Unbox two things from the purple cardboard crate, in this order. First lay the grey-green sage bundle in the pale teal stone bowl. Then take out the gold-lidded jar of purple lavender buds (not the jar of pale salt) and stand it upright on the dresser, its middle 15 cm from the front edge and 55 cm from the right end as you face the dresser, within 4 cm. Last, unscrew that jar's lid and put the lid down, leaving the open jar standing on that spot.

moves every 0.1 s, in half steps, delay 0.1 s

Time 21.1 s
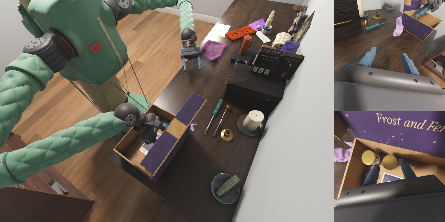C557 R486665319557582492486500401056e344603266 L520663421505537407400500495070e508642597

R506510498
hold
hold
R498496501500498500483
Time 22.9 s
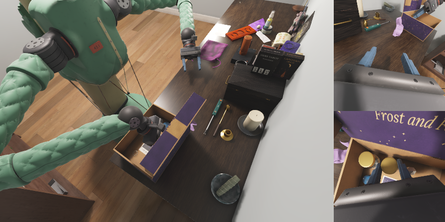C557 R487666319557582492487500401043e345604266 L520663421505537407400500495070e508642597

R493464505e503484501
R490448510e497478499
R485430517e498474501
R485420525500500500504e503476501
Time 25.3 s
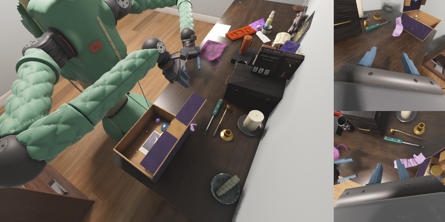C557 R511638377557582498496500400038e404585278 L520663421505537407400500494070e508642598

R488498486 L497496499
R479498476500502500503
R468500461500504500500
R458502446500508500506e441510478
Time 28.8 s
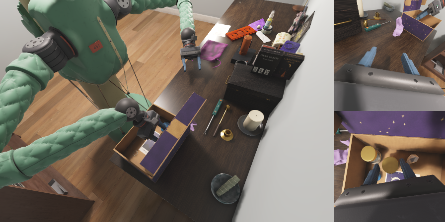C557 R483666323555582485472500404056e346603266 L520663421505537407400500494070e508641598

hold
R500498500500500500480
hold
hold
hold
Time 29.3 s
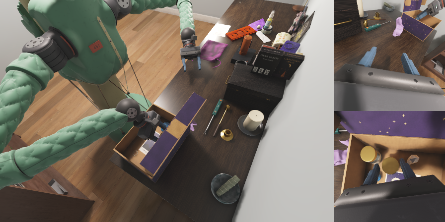C557 R483666323555582485473500404043e346603266 L520663421505537407400500494070e508641598

R497498499
hold
hold
R496492501498500501490
R494482502
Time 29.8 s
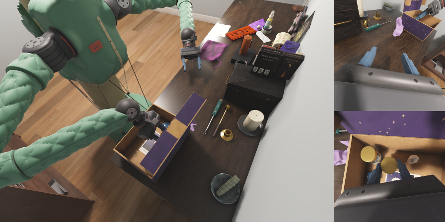C557 R483666323555582484472500404043e346603266 L520663421505537407400500495070e508641598

R493464505
R490448510
R487430516e501472502
R487420524e506468501
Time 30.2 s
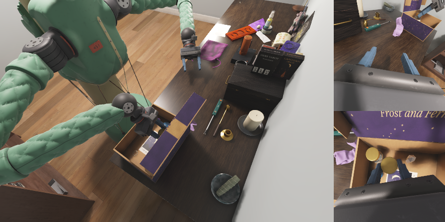C557 R481654325555582484472500404043e345599266 L520663421505537407400500495070e508641598

R488414532e510464500
R493418543e524462500
R509432555500496500500
R525450565500494500500
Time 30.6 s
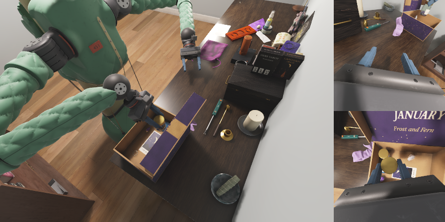C557 R481638335555582485474500403043e349592267 L520663421505537407400500494070e508642598

R542474578500492500500e597476503
R555488586500490500500e616478510
R560494587500488500500e620484515
R561496589502488499500e618488520
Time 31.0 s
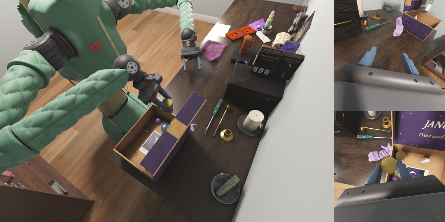C557 R494636354556582489481500402043e372586269 L520663421505537407400500495070e508642597

R559496588502488499500e619492528
R560498590500490500500e622492532
R559502588500490500500e617498536
R555510586501488497500e605500539
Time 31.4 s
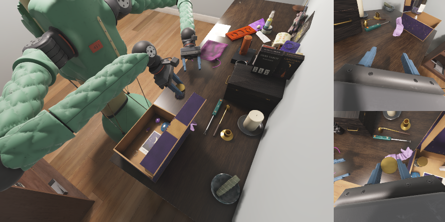C557 R507637373556583494489500401043e397584276 L520663421505537407400500494070e508641598

R549524585501488497500
R544536581502490499500
R539548578502490499500e589530541 L496496498
R534556571501492497500
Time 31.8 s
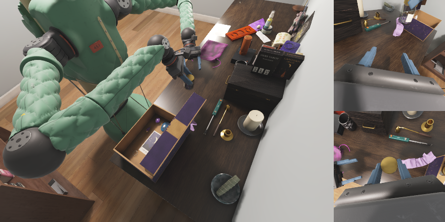C557 R517646390557582498497500400043e417587284 L520663421505537407400500494070e508642597

R528562566499494498500
R523562555500496500500
R516560537e546542524
R508556522502498499500e527540515
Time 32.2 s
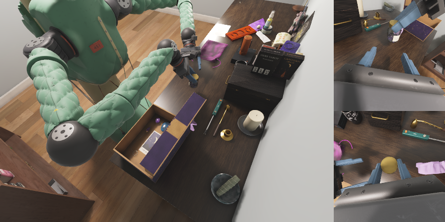C557 R522660401557582500499500400043e430595291 L520663421505537407400500495070e508641597

R502544511e516530509
R499536506e511530509
R499516503 Le505504497
R498510501
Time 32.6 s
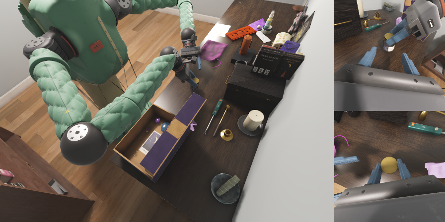C557 R523667402557582500500500400043e432600292 L520663421505537407400500494070e508642597

hold
hold
L497498499
hold
R497500499500500500520
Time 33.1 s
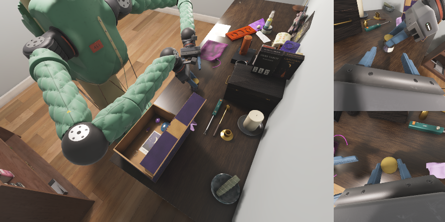C557 R523667402558582500500501400043e432600292 L520663421505537407400500495070e508641597

hold
hold
R497496499
hold
R494488499501502502500
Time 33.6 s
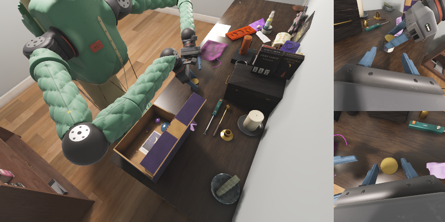C557 R522667402557582500500500400063e432600292 L520663421505537407400500495070e508641597

R493480500504506502500
R490470500508512504500
R487462499510516508500
R490460500515526511500
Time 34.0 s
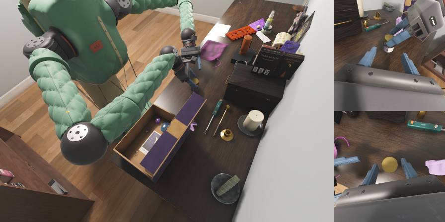C557 R521662402554584500492505400063e432599292 L520663421505537407400500495070e508641597

R493468500521536512500 L496498498
R496480501526544516500e510514508 L499504491
R497488499526550521500e517516510 L500510483
R502490499526556523500e520518515 L500518468
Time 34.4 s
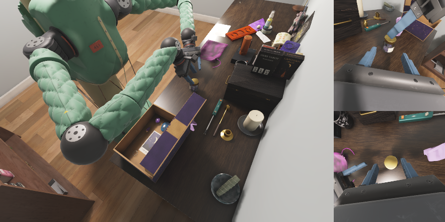C557 R520658402546589500465518408063e433600293 L520664420505537407400500495070e509644596

R500490500525558522500 L499526457
R500496500522560521500 L499536450e516572445
R502488499519560521500 L503524452
R496496501518562522500 L498524455
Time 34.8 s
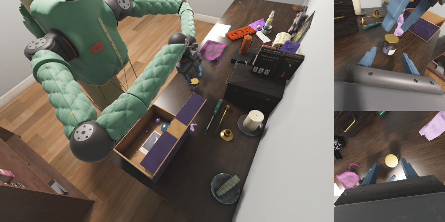C557 R521656402528596500423523441063e437602296 L521671410505537407400500495070e512657586

R496502501516564523500 L498520458
R500496500512564521500 L499512464
R500498500510564522500 L500510468
R498498501508562522500 L499506477
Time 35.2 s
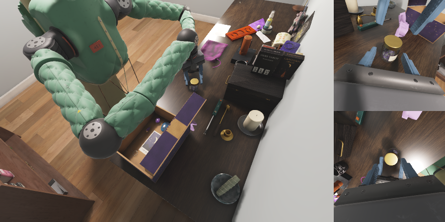C557 R521656402514599500403514480063e441606300 L521674402505537407400500495070e513666577

R497498499504556519500 L497502485500500500469
R497496499502544513500 L497500492
R497496499501528509500
R497498499501514504500
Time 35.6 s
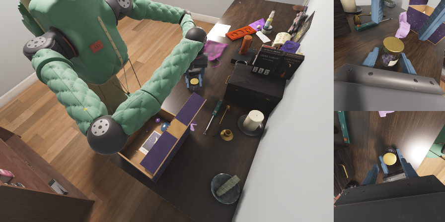C557 R521657402501600500402501519063e444606302 L521675399505537407400500495047e514668575

hold
hold
L497498499500500500490
hold
hold
